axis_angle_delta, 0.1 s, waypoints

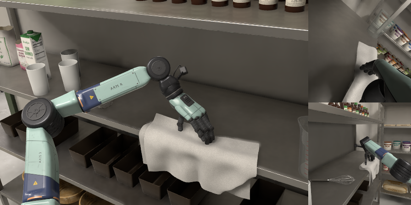R 494 280 14, 1 -1 -100, 69 -73 2, 96, tips 17 -9 123, 21 106 124, 4 107 125, -13 107 122, -28 105 102. Camera 245 -662 640, 12 88 -46, 98 -17 -8

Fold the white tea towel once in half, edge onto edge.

position: -0.8 -0.7 -0.5; rotation: -0.07 0.33 -0.94 2.4; thumb: -0.2 0.1 0.0; index: 0.0 0.0 0.0; middle: -0.1 -0.3 0.1; ring: 0.0 -0.1 0.0; little: -0.1 -0.1 0.0
